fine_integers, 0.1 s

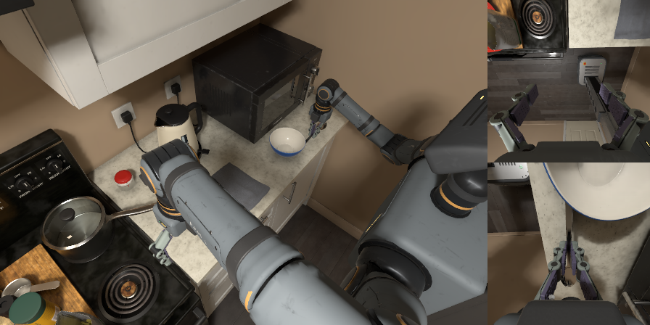R 488 -420 960, 2 -1 -100, 100 -5 2, 7. L 402 338 1277, 0 0 -100, 0 -100 0, 106. Camera 181 463 1816, 38 -50 -78, -76 -65 4
48780,-41992,95969,22613,21516,92,654,40206,33776,127740,-31404,-2,59,10599

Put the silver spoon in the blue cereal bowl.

46640,-40539,98876,24377,19436,658,0,40191,33732,127752,-31404,-5,19,10600
